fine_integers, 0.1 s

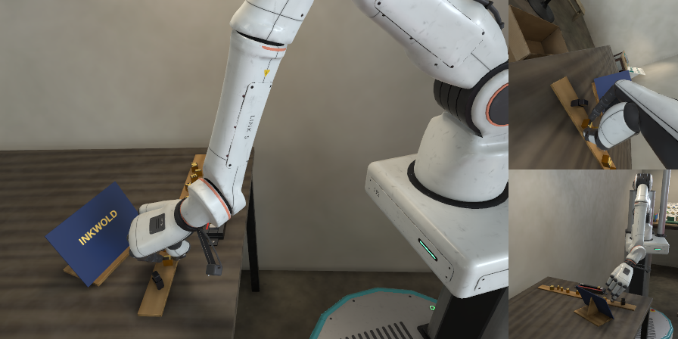R 626 -173 38, -4 -47 -88, 99 -13 3, 8, tips 21 44 177, 22 84 178, 9 62 106, -14 57 93, -30 56 85. Camera 541 451 663, -18 -81 -56, -97 25 -5
62635,-17304,3822,20810,18106,-4939,752,2128,4410,17666,2223,8405,17828,866,6179,10551,-1410,5674,9345,-2999,5563,8492

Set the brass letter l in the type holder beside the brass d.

62327,-17565,5764,20852,18061,-4948,0,2230,5794,17313,2435,7196,17434,866,6072,10046,-1411,5673,8946,-2952,5565,8080
